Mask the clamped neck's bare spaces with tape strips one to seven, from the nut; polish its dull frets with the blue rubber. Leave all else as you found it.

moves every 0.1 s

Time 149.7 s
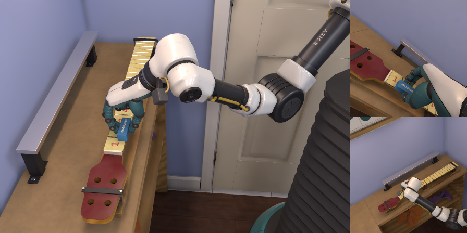C541 R472635397492600500401492509017t516530624i524562625m506562625r490543556l478542551e566630417

R476502502
R477502502
R495502500
R515502499
R526502497
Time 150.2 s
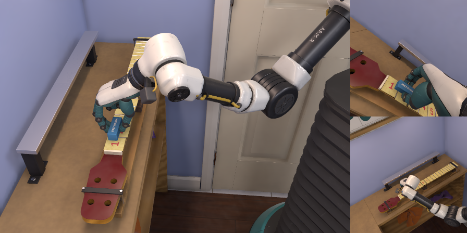C541 R469635398492600500401492509017t516530624i524562625m506562625r490543556l478542551e562628418

R525502497
R508502499
R489502501
R477502502
R478502502
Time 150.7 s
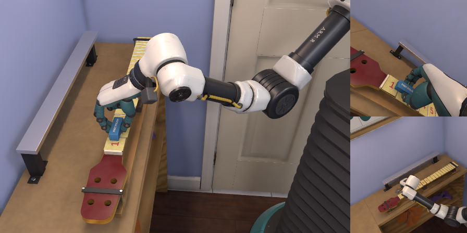C541 R467635398492600500401492509017t516530624i524562625m506562625r490543556l478542551e562628418

R495502500
R514502498500500500500
R526502497
R525502498
R508502499
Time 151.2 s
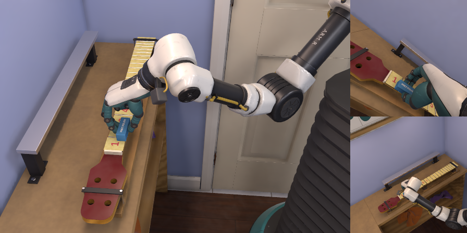C541 R473635397492600500401492509017t516530624i524562625m506562625r490543556l478542551e565630417

R489502501
R478502502
R478502502
R495502500
R514502498
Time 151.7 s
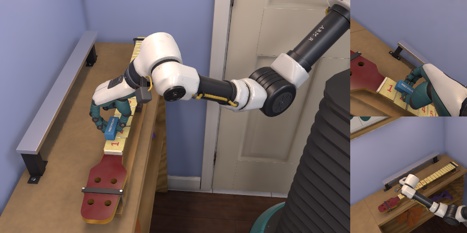C541 R466635398492600500401492509017t516530624i524562625m506562625r490543556l478542551e560626418

R525502497
R525502497
R508502499
R489502501
R477502502
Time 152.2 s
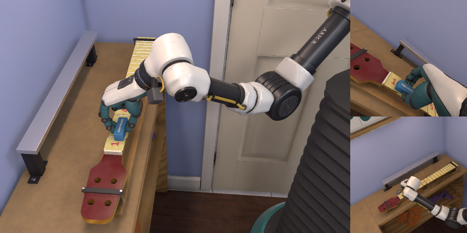C541 R469635397492600500401492509017t515530624i524562625m506562625r490543556l478542551e564629417

R478502502
R496502500
R514502498500500500500
R525502497
R527502497
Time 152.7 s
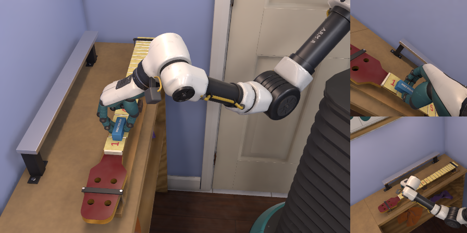C541 R471635397492600500401492509017t516530624i524562625m506562625r490543556l478542551e563629418

R519502498
hold
hold
hold
R492502500
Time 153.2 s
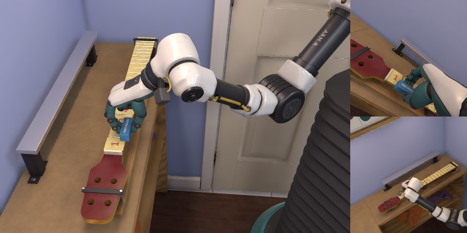C541 R474635397493600500401493509017t515530624i524562625m506562625r490543556l478542551e566631417

R482502501
R475502502
R478502502
R495502500
R514502499
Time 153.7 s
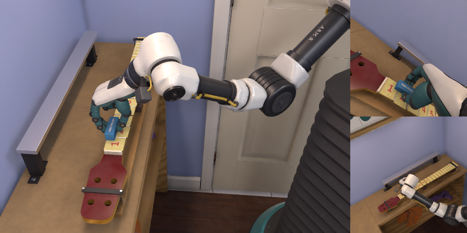C541 R466635398493600500401493509017t515530624i524562625m506562625r490543556l478542551e560626418

R525502497
R525502497
R508502499
R489502501500500499500
R478502502
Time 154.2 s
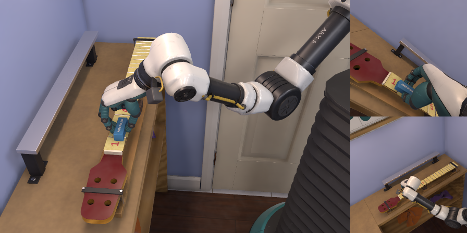C541 R469635397493600500401493509017t515530624i524562625m506562625r490543556l478542551e564629417

R478503502
R495502500
R514502498
R526502497
R525502497
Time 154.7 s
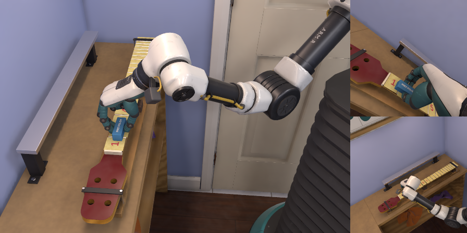C541 R471635397493600500401493509017t515530624i524562625m506562625r490543556l478542551e563629418

R508502499
R489502501
R478502502
R478502502
R495502500
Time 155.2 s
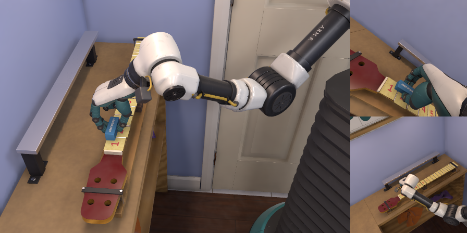C541 R465635398493600500401494509017t515530624i524562625m506562625r490543556l478542551e560626418

R514502498
R526502497
R526502497
R508502499
R489502501
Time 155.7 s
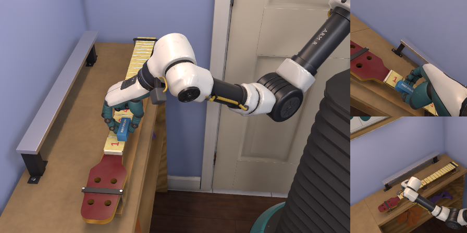C541 R472635397493600500401493509017t515530624i524562625m506562625r490543556l478542551e565630417

R477502502
R478503502
R496502500500500500500
R515502498
R526502497
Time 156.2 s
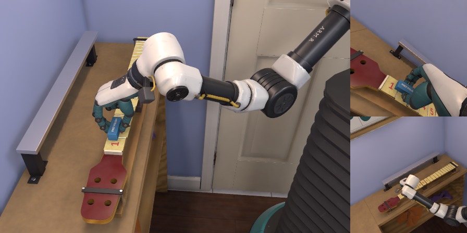C541 R468635398493600500401493509017t515530624i524562625m507562625r490543556l478542551e561627418

R527502497
R519502498
hold
hold
hold
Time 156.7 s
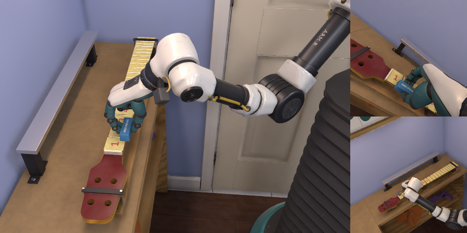C541 R474635397493600500401493509017t515530624i524562625m507562625r490543556l478542551e566631417

R501495501
R500486505
R495475518
R491471530
R489475541
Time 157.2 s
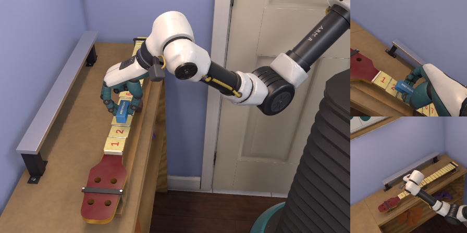C541 R471625406493600500401493509017t515530624i524562625m507562625r490543556l478542551e561628421

R488481545
R487487547
R486489548
R486491548
R487492547
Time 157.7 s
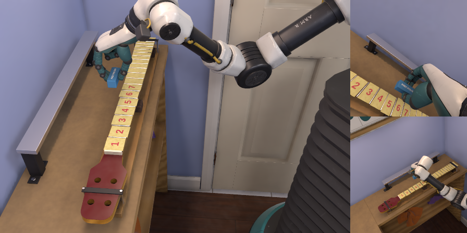C541 R465620428494600500401494509017t515530624i524562625m506562625r490543556l478542551e552623443

R490495538
R493496528
R496498514
R499499505
hold
hold
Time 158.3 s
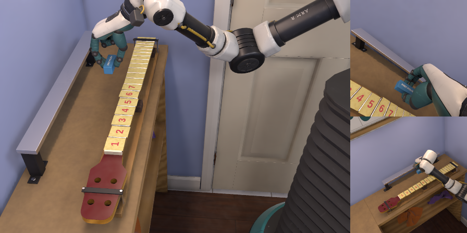C541 R461618440493600500401494509017t515530624i524562625m506562625r490543556l478542551e550620455

R497499511
R492497524500499500500
R488495536
R486494541500498501500
R484494544
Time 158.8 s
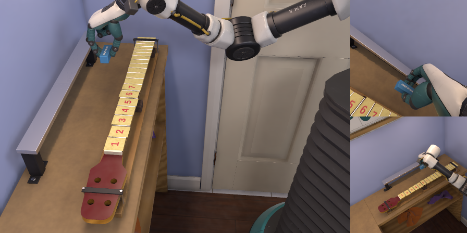C541 R456616453493600500400493507017t515530624i524562625m507562625r490543556l478542551e548615466

R484495544501498501500
R483495544
R482496544500499501500
R481498543500499501500
R481501543500498501500
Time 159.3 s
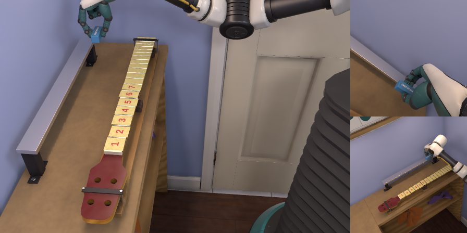C541 R446614476493600500400493505017t515530624i524562625m506562625r490543556l478542551e546604476

R480505541
R479510539501499502500
R480522530501499502500
R483531521501498501500
R491527510
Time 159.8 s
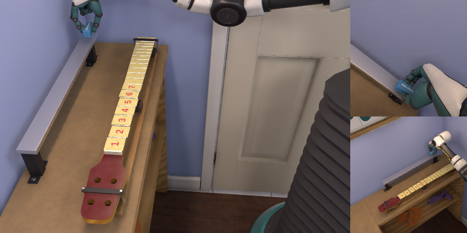C541 R436623493492600500400492502017t515530624i524562625m506562625r490543556l478542551e539592471

R497516502
R501507499t503520494
hold
hold
hold
Rt501510498i499495499m500496499
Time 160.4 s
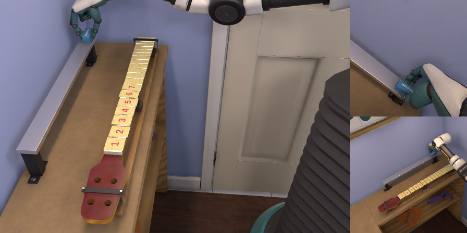C541 R435626494491600500400491501017t515530624i524562625m507562625r490543556l478542551e538591470

Rt500500499i500499500m500499500
Rt500498500i500502500m500502500
Rt500496500i500504500m500504500
R501501499t500494500i500507499m500507499r500499502l500499501
Rt500494500i500506500m500507500r500498506l501498505
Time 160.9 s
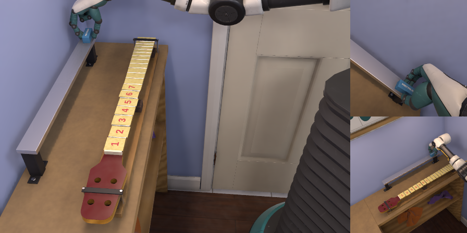C541 R435627494492600500400492501025t515526624i524566625m507567625r490543556l478541551e538591470

Rt500497500m500504500r500498506l500499504
Rr500497504l501498504
R502496499500500501500r500500504l500499504
R503489499500501502500l501499504
R506478499500502504500r500501503l500501503
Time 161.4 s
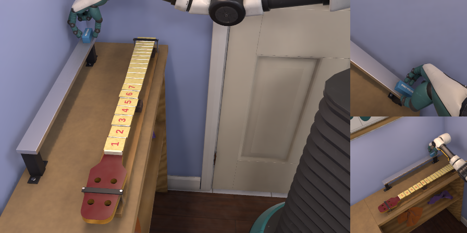C541 R435625494490600500400490502032t515523624i524570625m507571625r490540564l478539558e539592471

R511466498500503506500r500500502l500500502
R518461496500503507500l500500501
R525462494500503508500
R527470492500503507500
R526480492500503505500
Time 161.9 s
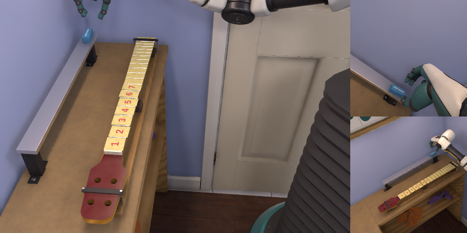C541 R442609493479598502402479507032t515523624i524570625m507571625r490540566l478539560e551600488

R519489493
R510495495499500501500
R503499498
R501500500500500500500
hold
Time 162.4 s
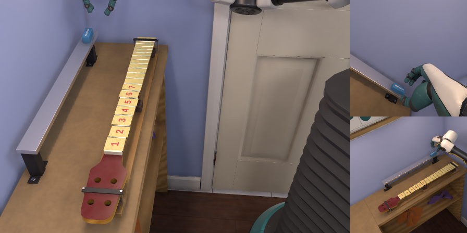C541 R448605490476597502403476509032t515523624i524570625m507571625r490540566l478539560e556598496

hold
hold
hold
hold
hold
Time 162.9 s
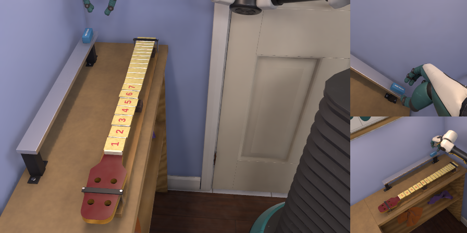C541 R448605490476597502403476509032t515523624i524570625m507571625r490540566l478539560e556598496

hold
hold
hold
hold
hold
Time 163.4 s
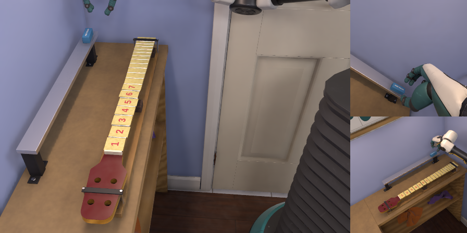C541 R448605490476597502403476509032t515523624i524570625m507571625r490540566l478539560e556598496

done
